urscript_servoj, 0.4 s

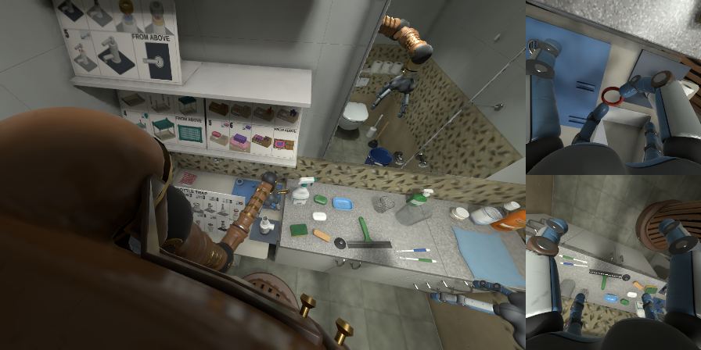R joints 105 76 -99 134 74 -93 -61, 388 -507 478, 0 0 -100, 0 100 0, 195, tips 0 -110 179, 109 0 179, 0 109 179, -109 0 179. L joints -17 -1 22 95 0 -94 80, 525 280 118, -1 1 -100, -9 -100 0, 33, tips 0 27 163, 119 0 175, 0 -26 163, -122 0 175. Torso joints 687. Base. Head 33 54. Camera 95 36 1122, 49 32 -81, 54 -84 0
servoj([1.8386, 1.3327, -1.7310, 2.3308, 1.2899, -1.6208, -1.0652]) # right
rq_move(0) # right
set_thumb([0.000, -0.110, 0.179]) # right
set_index([0.109, 0.000, 0.179]) # right
set_middle([0.000, 0.109, 0.179]) # right
set_ring([-0.109, 0.000, 0.179]) # right
servoj([-0.3002, -0.0224, 0.3796, 1.6539, 0.0046, -1.6382, 1.3977]) # left
rq_move(212) # left
set_thumb([0.000, 0.027, 0.163]) # left
set_index([0.119, 0.000, 0.175]) # left
set_middle([0.000, -0.026, 0.163]) # left
set_ring([-0.122, 0.000, 0.175]) # left
set_torso([0.687])
set_base([0.000, 0.000, 0.0000])
set_head([0.5743, 0.9439])

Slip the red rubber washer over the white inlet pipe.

servoj([1.8372, 1.3325, -1.7310, 2.3300, 1.2893, -1.6208, -1.0648]) # right
servoj([-0.3273, -0.1513, 0.3200, 1.9485, 0.0411, -1.8222, 1.4865]) # left
rq_move(231) # left
set_thumb([0.000, 0.023, 0.161]) # left
set_index([0.116, 0.000, 0.177]) # left
set_middle([0.000, -0.020, 0.160]) # left
set_ring([-0.119, 0.000, 0.176]) # left
set_base([0.000, 0.000, 0.0001])
